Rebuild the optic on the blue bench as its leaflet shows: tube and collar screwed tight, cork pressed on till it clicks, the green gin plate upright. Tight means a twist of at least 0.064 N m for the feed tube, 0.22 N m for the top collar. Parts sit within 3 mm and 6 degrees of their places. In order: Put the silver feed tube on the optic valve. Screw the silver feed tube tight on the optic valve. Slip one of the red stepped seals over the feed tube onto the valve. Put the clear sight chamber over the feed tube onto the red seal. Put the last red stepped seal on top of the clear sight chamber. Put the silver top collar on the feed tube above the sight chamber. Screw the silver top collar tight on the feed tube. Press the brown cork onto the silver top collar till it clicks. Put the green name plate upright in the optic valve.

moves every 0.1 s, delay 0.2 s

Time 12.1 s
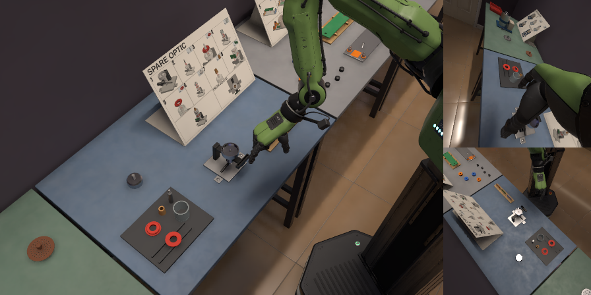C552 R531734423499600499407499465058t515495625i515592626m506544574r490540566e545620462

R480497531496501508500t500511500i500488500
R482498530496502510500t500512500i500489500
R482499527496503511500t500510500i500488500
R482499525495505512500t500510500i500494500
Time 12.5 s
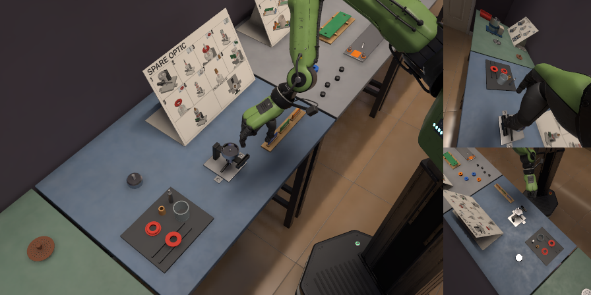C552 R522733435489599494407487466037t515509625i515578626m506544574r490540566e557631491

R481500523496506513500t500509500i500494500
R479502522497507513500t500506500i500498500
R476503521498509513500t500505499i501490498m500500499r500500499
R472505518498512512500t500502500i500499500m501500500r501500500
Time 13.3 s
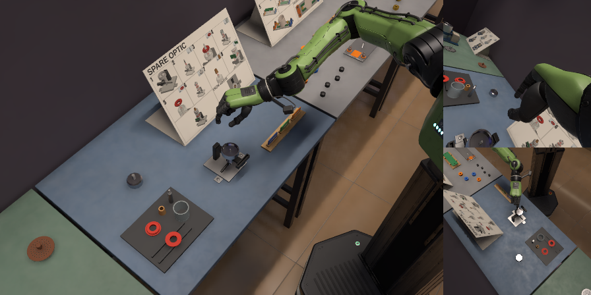C552 R500735454455589494412454491013t515526624i516564625m507544574r491540566e596689512

R452525489500514493500r500500501
R453525481499512488500m500500501
R457523473499507485500
R462522467499503483500
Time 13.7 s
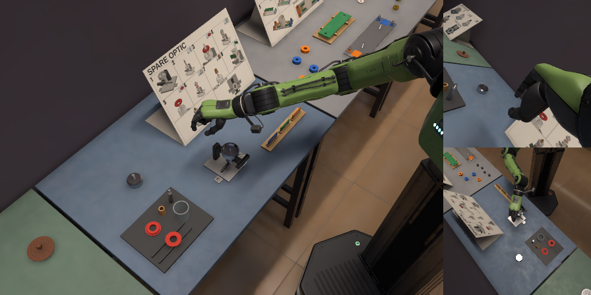C552 R482746452459591504409459510014t515526624i515567625m506544574r490540566e592722485

R468519463499500482500
R472517459499497482500
R477517456499495484500
R481518456498493486500
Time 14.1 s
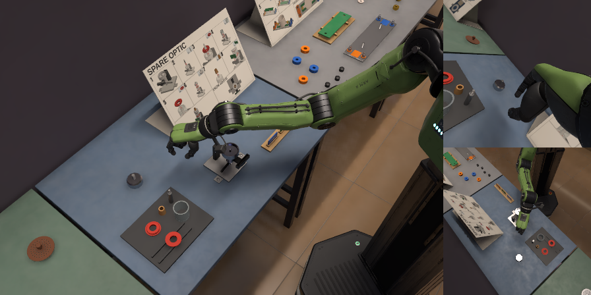C552 R468755436483599504402483514015t515526624i515568625m506544574r490540566e572726455

R487517464498494491500
R492514475498495497500
R497510488
R499504496
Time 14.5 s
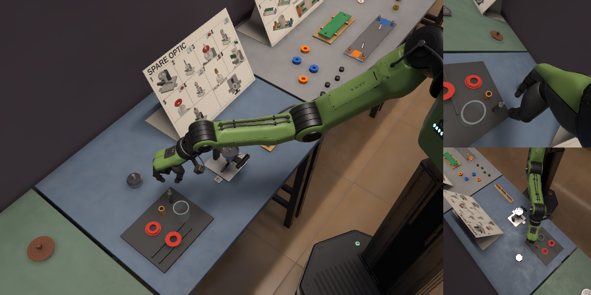C552 R461763419501600501400501505015t515526624i515568625m506544574r490540566e557716437

hold
hold
R499509500
R498518500500499500500
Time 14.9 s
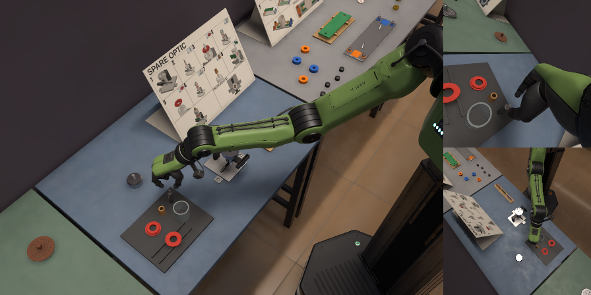C552 R461765417500600500400500504015t515526624i515568625m506544574r490540566e556715435

R498523500
R499523500500498500500
R500519500
R500513500
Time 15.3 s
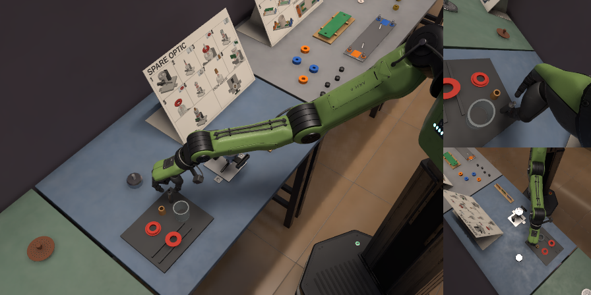C552 R460772417500600500400500502015t515526624i515568625m506544574r490540566e555714434

R500506500
hold
hold
Rt500505500i500496500
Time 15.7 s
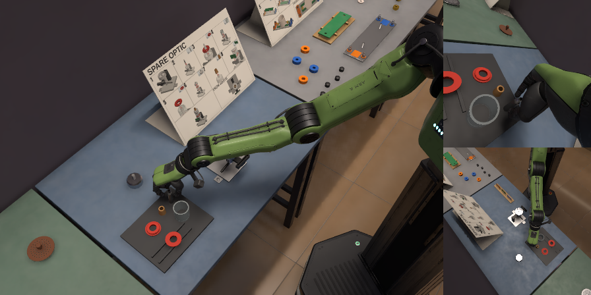C552 R460777417500600500400500501015t515526624i515568625m506544574r490540566e554713433

hold
Rt500505500i500496500
Rt500504500i500496500
Rt500504500i500496500
Rt499504500i500496500
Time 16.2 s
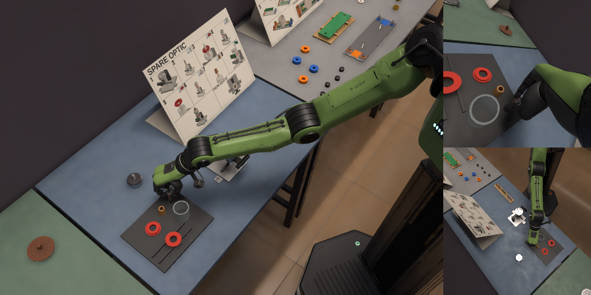C552 R460777417500600500400500501008t515531624i515564625m506543574r490540566e554713433

Rt500504500i501496500
Rt500499500i500497500
Rt500504499i500496499m500500499r500500499
Rt501506498i501495498m500500497r500500497
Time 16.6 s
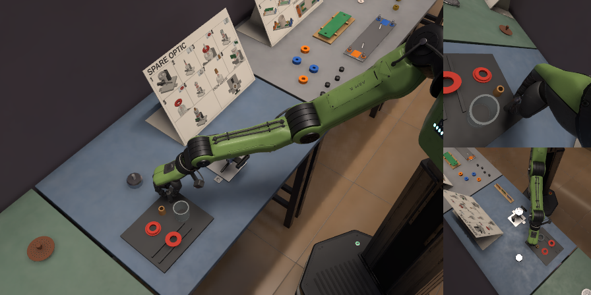C552 R460777417500600500400500501003t515534625i516560626m506544574r490540566e554713433

Rt501508498i501495498
Rm500500497r500500497
Rm500500497r500500497
Rm500500497
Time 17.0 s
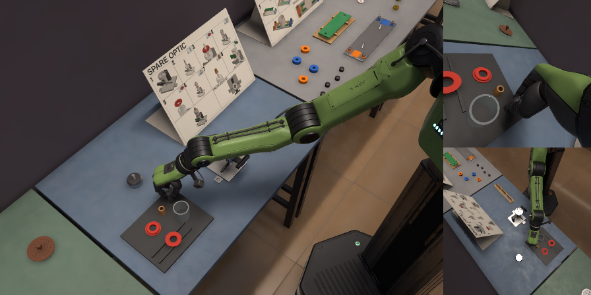C552 R460777417500600500400500501002t515534624i516559625m506544572r490540563e554713433

R500500499m500500497r500501498
hold
hold
hold
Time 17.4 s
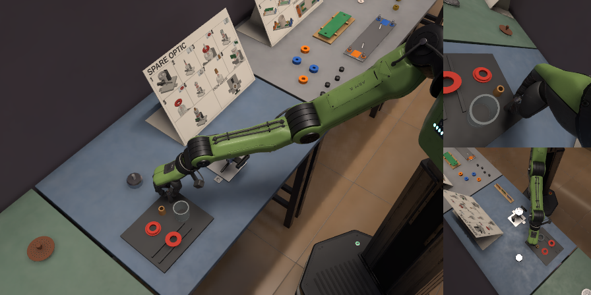C552 R460777417500600500400500501002t515534624i516559625m506544568r490541560e554713433

R499491500t501510497i501491497m500500498r500501499
R500481501500501500500t501515495i502486495m500500497r500501498
R505473505500503500500r500501498
R513472510500504500500m500501498r500501498
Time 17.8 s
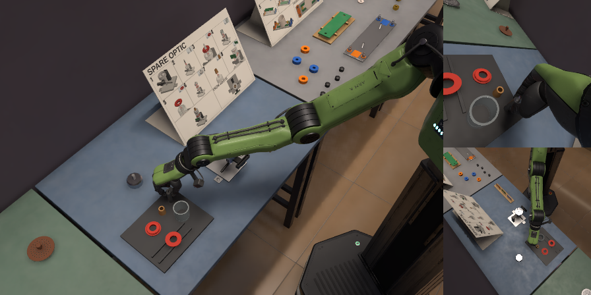C552 R460774417500600500400500501002t515535624i516559625m506544567r490542559e555713433

R522475517500507500500t502514495m500501498r500501498
R531481523500509500500
R538484527500510500500
R542483529500512500500
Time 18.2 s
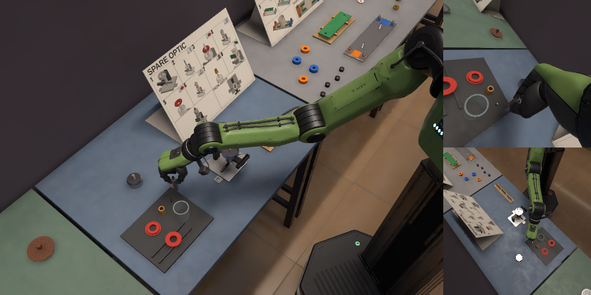C552 R466764423500600500400500510001t515535624i516559625m506545564r490543556e561719439

R543482530500514499500
R543482530500515499500
R543483530500517499500
R542483530500518499500
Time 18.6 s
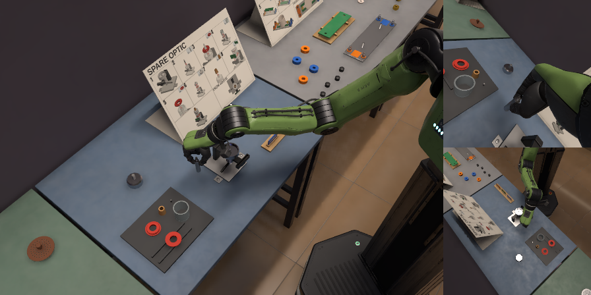C552 R484756435499600500404500528001t515535624i516559625m506545563r490543556e573727452

R538484528500518499500
R533487524500517499500
R524497517500512499500
R514506511500506499500
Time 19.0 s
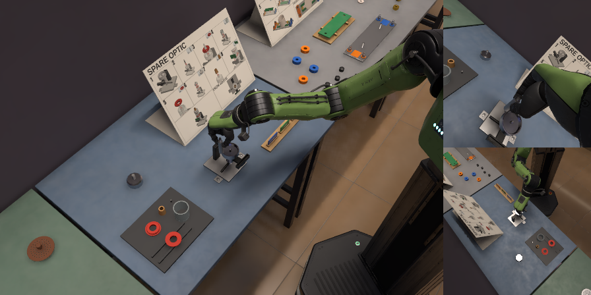C552 R501749447499600500414500551001t515535624i516559625m506545563r490543556e583728466

R506507505
hold
hold
hold
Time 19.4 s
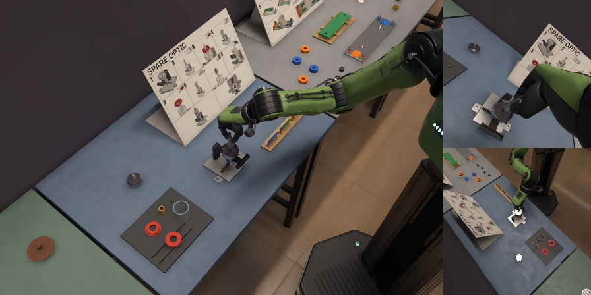C552 R506751451500600500418500558001t515535624i516559625m506545563r490543556e587728472

R501500502500500503500
R502502502499499505500
R503506502499497505500
R502510501499497503500
R501510500500497502500
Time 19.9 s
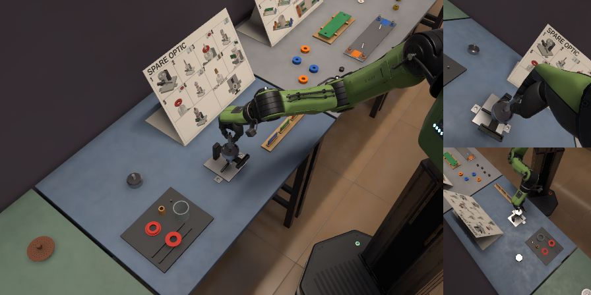C552 R506751452496600499418497557001t515535624i516559625m506545563r490543556e591728475

R500508499
R500504499500499500500
hold
R500500500
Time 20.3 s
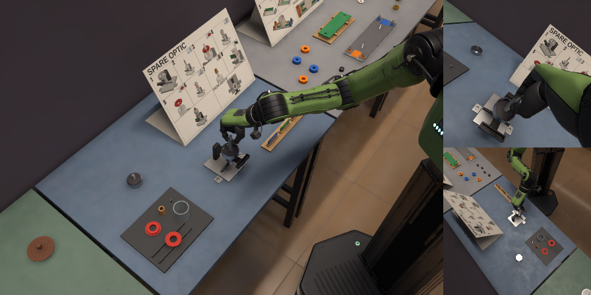C552 R507755452493600499416495554001t515535624i516559625m506545563r490543556e593728476

hold
Rt502510497i502489497
Rt501504499i501496499
Rt500499500i500501500
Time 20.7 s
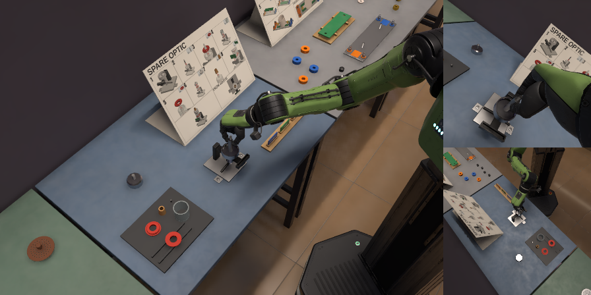C552 R507755452493600499416495554001t515535624i516559625m506545563r490543556e593728476

Rt499498500i499502500
Rt500497500i499503500
Rt500496500i500504500
Rt500493500i500506500m500498503r500498504
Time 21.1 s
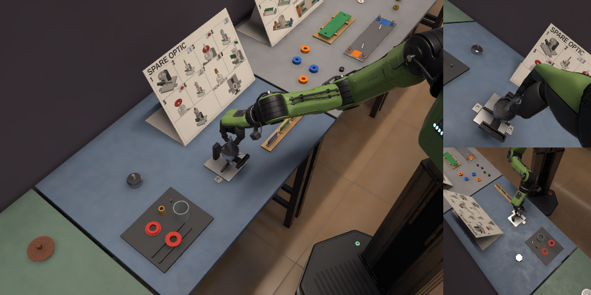C552 R507755452493600499416495554004t515533624i516561626m506545563r490543556e593728476

Ri500505500m500499503r500499505
Rm500499507r500499505
Rm500500506r500499505
Rm500500504r500499505
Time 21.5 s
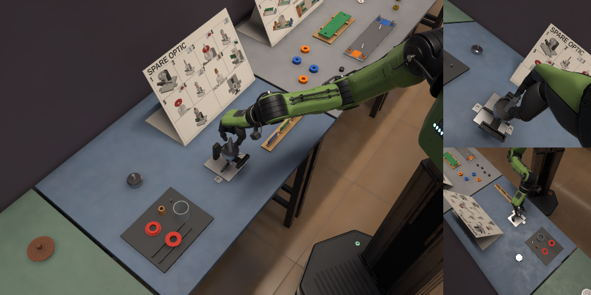C552 R507755452493600499416495554013t515527624i515567626m506544566r490542559e593728476

R499501499500501498500m500500502
R498501499501501496500m500500502
R497501499501501495500m500500502
R498500499501501496500m500500502
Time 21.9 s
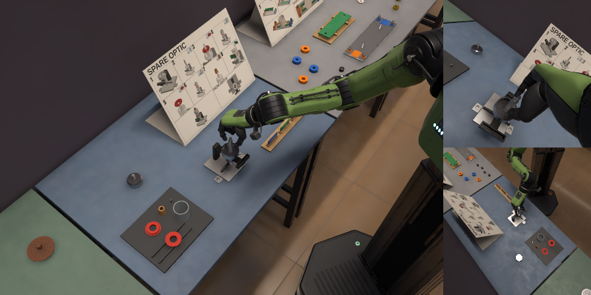C552 R507755452494600499416496554015t515525624i515568626m507543571r490541565e593728475

hold
R500500500500500499500
hold
hold
